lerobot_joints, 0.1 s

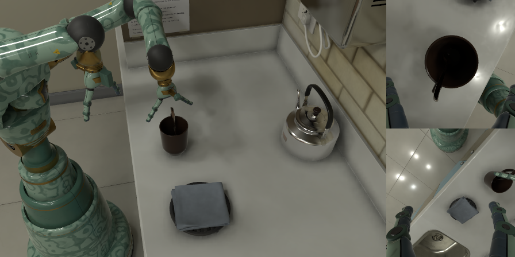R joints 143 6 -117 60 140 -100 -43, 413 -7 321, 0 0 -100, 0 100 0, 83, tips 0 -50 96, 0 49 97. L joints 128 51 -120 102 -75 72 -71, 439 195 139, 19 -8 -98, -45 -89 -1, 83, tips 0 68 85, 0 -66 87. Torso joints 372. Camera 898 -394 868, -37 57 -73, 84 54 0
{"right_j1.pos": 142.8, "right_j2.pos": 6.2, "right_j3.pos": -116.7, "right_j4.pos": 60.3, "right_j5.pos": 140.1, "right_j6.pos": -99.8, "right_j7.pos": -43.3, "right_grip.pos": 100, "right_thumb_x.pos": 0.0, "right_thumb_y.pos": -49.5, "right_thumb_z.pos": 96.4, "right_index_x.pos": 0.0, "right_index_y.pos": 49.0, "right_index_z.pos": 96.9, "left_j1.pos": 127.9, "left_j2.pos": 50.9, "left_j3.pos": -120.0, "left_j4.pos": 101.7, "left_j5.pos": -75.4, "left_j6.pos": 71.9, "left_j7.pos": -71.4, "left_grip.pos": 100, "left_thumb_x.pos": 0.0, "left_thumb_y.pos": 67.7, "left_thumb_z.pos": 84.7, "left_index_x.pos": 0.0, "left_index_y.pos": -65.8, "left_index_z.pos": 87.0, "t1.pos": 371.8}

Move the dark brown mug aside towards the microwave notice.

{"right_j1.pos": 142.8, "right_j2.pos": 6.2, "right_j3.pos": -116.6, "right_j4.pos": 60.3, "right_j5.pos": 140.1, "right_j6.pos": -99.8, "right_j7.pos": -43.2, "right_grip.pos": 100, "right_thumb_x.pos": 0.0, "right_thumb_y.pos": -49.5, "right_thumb_z.pos": 96.5, "right_index_x.pos": 0.0, "right_index_y.pos": 49.0, "right_index_z.pos": 96.9, "left_j1.pos": 124.6, "left_j2.pos": 46.7, "left_j3.pos": -119.5, "left_j4.pos": 95.4, "left_j5.pos": -72.4, "left_j6.pos": 75.3, "left_j7.pos": -80.5, "left_grip.pos": 100, "left_thumb_x.pos": 0.0, "left_thumb_y.pos": 64.0, "left_thumb_z.pos": 86.9, "left_index_x.pos": 0.0, "left_index_y.pos": -64.3, "left_index_z.pos": 86.9, "t1.pos": 371.8}
